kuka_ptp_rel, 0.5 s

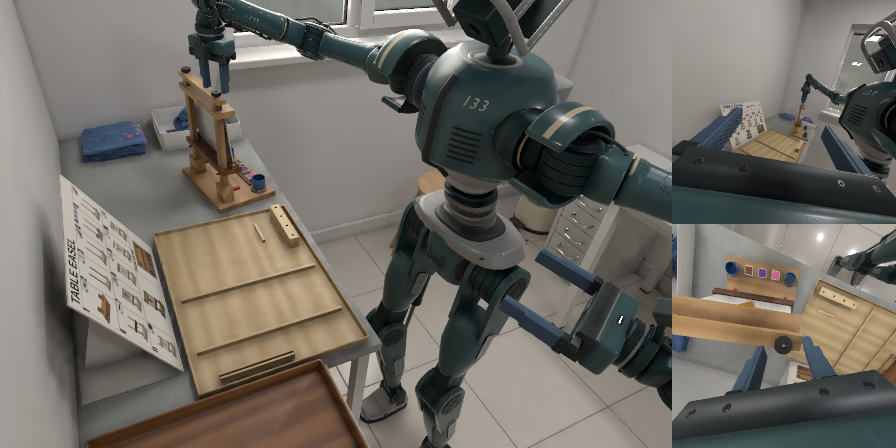R joints 66 78 -41 82 -99 115 -29, 400 -549 373, -1 0 -100, -48 88 1, 50. L joints 91 114 -102 107 7 78 -103, 302 380 443, 34 -93 14, -94 -35 0, 110. Torso joints 503. Base. Camera 775 634 876, -43 -66 -61, -86 51 6

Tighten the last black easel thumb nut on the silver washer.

R: PTP_REL {A1 2.26, A2 7.43, A3 -3.99, A4 18.88, A5 11.82, A6 -1.35, A7 15.29}
R: GRIP(68.0)
L: PTP_REL {A1 -0.03, A2 -0.07, A3 -0.27, A4 -0.03, A5 -0.01, A6 0.00, A7 -0.30}
SET_torso({t1 1.6})
